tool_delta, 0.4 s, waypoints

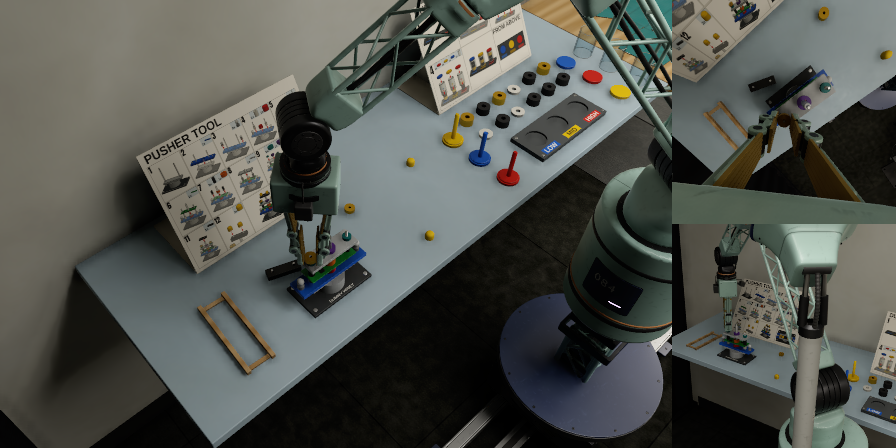R -56 1037 791, 0 100 0, 100 0 -8, 25. Base. Camera 1197, 0 77 64, 100 0 0

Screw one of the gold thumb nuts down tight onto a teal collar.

R500500499500500572475
